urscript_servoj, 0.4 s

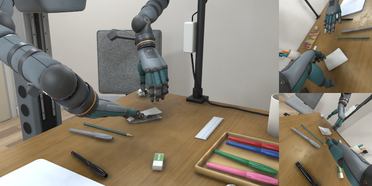R joints 40 33 -32 42 -88 81 69, 463 -233 767, 10 14 -99, -5 99 13, 30, tips 55 104 74, 27 144 97, 4 154 102, -18 145 98, -40 123 85. L joints 71 38 -111 111 29 -47 63, 392 44 806, -3 5 -100, -80 60 6, 80, tips 15 1 124, 21 -94 125, 4 -94 125, -13 -95 122, -27 -92 108. Torso joints 757. Camera 869 -703 1085, -54 79 -30, 83 56 -2
servoj([0.6915, 0.5760, -0.5620, 0.7407, -1.5371, 1.4051, 1.2089]) # right
rq_move(176) # right
set_thumb([0.055, 0.104, 0.074]) # right
set_index([0.027, 0.144, 0.097]) # right
set_middle([0.004, 0.154, 0.102]) # right
set_ring([-0.018, 0.145, 0.098]) # right
set_little([-0.040, 0.123, 0.085]) # right
servoj([1.2411, 0.6606, -1.9364, 1.9350, 0.5009, -0.8146, 1.1064]) # left
rq_move(42) # left
set_thumb([0.015, 0.001, 0.124]) # left
set_index([0.021, -0.094, 0.125]) # left
set_middle([0.004, -0.094, 0.125]) # left
set_ring([-0.013, -0.095, 0.122]) # left
set_little([-0.027, -0.092, 0.108]) # left
set_torso([0.757])

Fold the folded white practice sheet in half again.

servoj([0.6908, 0.5777, -0.5617, 0.7453, -1.5369, 1.4057, 1.2122]) # right
set_thumb([0.056, 0.104, 0.074]) # right
set_index([0.027, 0.143, 0.097]) # right
set_middle([0.004, 0.153, 0.102]) # right
set_ring([-0.018, 0.145, 0.097]) # right
servoj([1.2385, 0.6887, -1.9674, 2.0425, 0.4218, -0.9127, 1.1544]) # left
set_index([0.021, -0.094, 0.126]) # left
set_middle([0.004, -0.095, 0.125]) # left
set_little([-0.027, -0.096, 0.106]) # left
